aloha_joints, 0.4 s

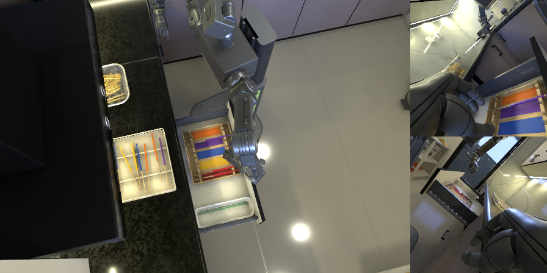R joints 30 116 -87 113 -6 57 39, 203 -391 218, 9 33 -94, 25 91 34, 1, tips 19 27 105, 18 52 106, 4 29 64, -7 28 54, -17 30 50. L joints -42 133 -55 115 -136 -71 172, 203 383 221, 10 -33 -94, -26 90 -35, 27, tips 13 -19 105, 18 -59 105, 3 -59 106, -10 -60 102, -23 -61 92. Torso joints 704. Base. Camera 507 748 1847, -14 -30 -94, -90 44 -1
[-0.740, 2.320, -0.961, 2.014, -2.370, -1.243, 3.006, 0.34, 0.013, -0.019, 0.105, 0.018, -0.059, 0.105, 0.003, -0.059, 0.106, -0.010, -0.060, 0.102, -0.023, -0.061, 0.092, 0.522, 2.021, -1.523, 1.979, -0.102, 0.997, 0.678, 0.01, 0.019, 0.027, 0.105, 0.018, 0.052, 0.106, 0.004, 0.029, 0.064, -0.007, 0.028, 0.054, -0.017, 0.030, 0.050, 0.704, 0.000, 0.000, 0.000]

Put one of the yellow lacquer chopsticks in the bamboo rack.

[-0.639, 2.200, -0.886, 2.173, -2.101, -1.068, 2.883, 0.19, 0.014, -0.029, 0.102, 0.018, -0.055, 0.104, 0.003, -0.055, 0.104, -0.010, -0.058, 0.102, -0.023, -0.060, 0.092, 0.522, 2.021, -1.523, 1.979, -0.102, 0.996, 0.678, 0.01, 0.019, 0.027, 0.105, 0.018, 0.052, 0.106, 0.004, 0.029, 0.064, -0.007, 0.028, 0.055, -0.016, 0.029, 0.050, 0.704, 0.000, 0.000, 0.000]
